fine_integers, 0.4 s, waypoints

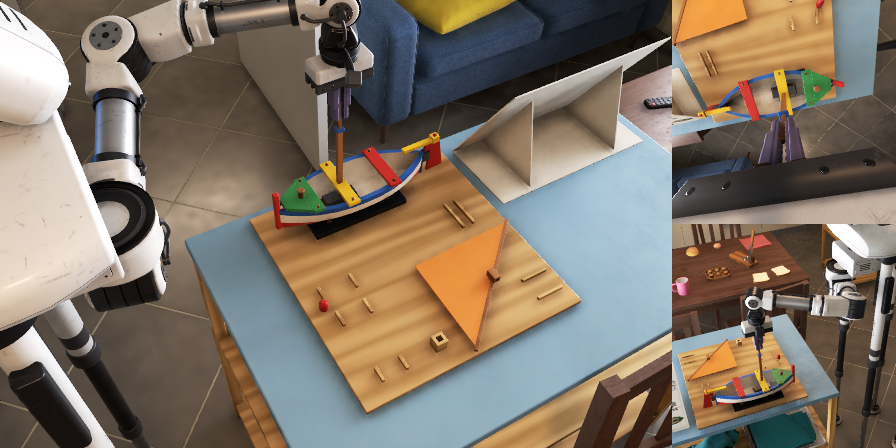R 694 207 289, 0 0 -100, -100 -1 0, 6. Base. Camera 243 -633 1073, 30 58 -76, 88 -47 -1
69352,20722,28881,-22337,22058,30,605,0,0,0

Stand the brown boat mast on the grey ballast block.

69352,20729,27901,-22335,22054,37,4,6,-11,2
